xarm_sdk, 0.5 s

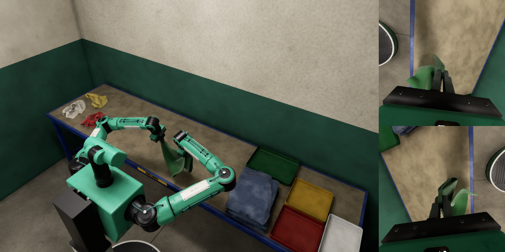R 595 -100 279, 35 0 -94, -94 -1 -35, 8. L 591 114 290, 35 1 -94, 94 1 35, 6. Base. Camera -365 -788 1470, 63 45 -63, 58 -82 0
right.set_servo_cartesian([594.6, -100.1, 279.1, -159.5, 0.0, -89.1])
right.set_gripper_position(59)
left.set_servo_cartesian([591.2, 113.9, 290.4, 159.4, -0.1, 90.8])
left.set_gripper_position(49)
base.move(0.0, 0.0, 0.0)

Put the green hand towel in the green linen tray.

right.set_servo_cartesian([597.5, -100.4, 288.1, -160.3, -0.2, -89.1])
right.set_gripper_position(32)
left.set_servo_cartesian([594.7, 113.8, 299.5, 160.2, 0.1, 90.8])
left.set_gripper_position(56)
